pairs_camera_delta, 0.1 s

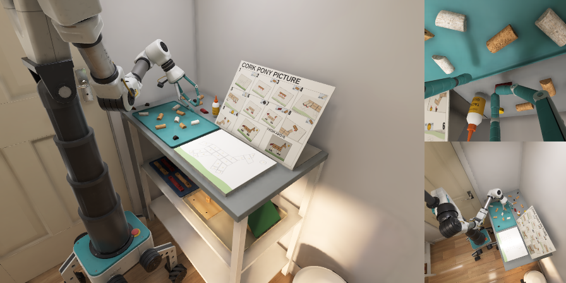R -81 -181 1157, 53 72 45, 26 -65 72, 31, tips 0 -52 199, 6 3 200, -6 3 200. Base. Camera 532, 0 -84 -55

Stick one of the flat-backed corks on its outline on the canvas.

position x=-29 y=+0 z=+3 rotation rx=+5.0 ry=-0.8 rz=+18.7 grip=-1 thumb thumb_x=+0 thumb_y=+0 thumb_z=+0 index index_x=+0 index_y=+0 index_z=+0 middle middle_x=+0 middle_y=+0 middle_z=+0 | base forward=+0 left=+0 turn_left=+0.0
